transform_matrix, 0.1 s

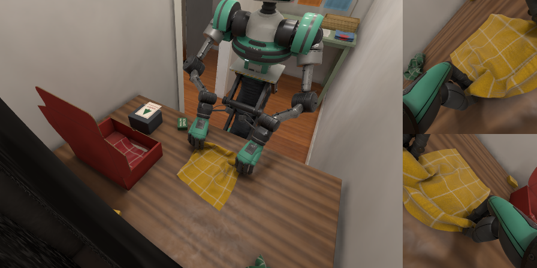R 598 -15 16, 1 0 -100, 98 21 1, 0, tips 15 35 125, 21 50 125, 4 50 126, -12 47 122, -28 51 109. L 611 183 16, 1 0 -100, -98 20 -1, 6, tips 15 -32 125, 21 -52 126, 4 -53 125, -13 -47 122, -28 -50 110. Base. Camera 1131 276 694, -62 -34 -70, -51 86 4
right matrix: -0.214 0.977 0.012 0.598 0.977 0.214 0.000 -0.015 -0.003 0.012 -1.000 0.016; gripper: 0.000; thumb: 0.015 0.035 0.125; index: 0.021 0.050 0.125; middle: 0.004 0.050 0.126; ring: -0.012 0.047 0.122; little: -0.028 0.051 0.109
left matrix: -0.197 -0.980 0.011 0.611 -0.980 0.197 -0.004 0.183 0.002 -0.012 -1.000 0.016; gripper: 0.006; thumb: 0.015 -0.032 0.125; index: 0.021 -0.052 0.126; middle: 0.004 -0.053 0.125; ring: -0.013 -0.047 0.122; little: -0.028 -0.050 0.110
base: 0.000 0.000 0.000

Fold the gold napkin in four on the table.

right matrix: -0.213 0.977 0.011 0.599 0.977 0.213 -0.002 -0.015 -0.004 0.010 -1.000 0.014; thumb: 0.015 0.042 0.124; index: 0.021 0.046 0.124; middle: 0.004 0.048 0.125; little: -0.028 0.049 0.109
left matrix: -0.197 -0.980 0.011 0.613 -0.980 0.197 -0.003 0.184 0.001 -0.011 -1.000 0.014; gripper: 0.000; thumb: 0.015 -0.041 0.124; index: 0.021 -0.046 0.124; middle: 0.004 -0.048 0.125; ring: -0.013 -0.046 0.122; little: -0.028 -0.049 0.110
